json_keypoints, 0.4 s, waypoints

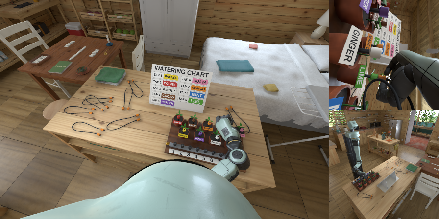R 596 -244 965, 79 -45 -42, 56 80 22, 12, tips 23 34 129, 23 78 131, 8 53 90, -14 49 80. Base. Camera 102 18 1628, 59 15 -79, 25 -97 0
{"arm": {"points": [501.4, -190.7, 1015.6, 587.3, -257.0, 961.9, 605.3, -231.6, 968.9], "thumb": [22.6, 34.4, 129.1], "index": [23.2, 78.3, 130.8], "middle": [7.9, 52.5, 89.6], "ring": [-13.6, 48.7, 79.6]}, "base": [0.0, 0.0, 0.000]}

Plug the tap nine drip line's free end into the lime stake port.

{"arm": {"points": [514.9, -195.3, 1047.9, 585.9, -256.6, 971.3, 604.9, -230.6, 974.9], "thumb": [22.4, 33.6, 129.2], "index": [22.7, 79.1, 130.5], "middle": [7.9, 52.5, 89.5], "ring": [-13.6, 48.3, 79.7]}, "base": [-0.1, 0.0, 0.000]}
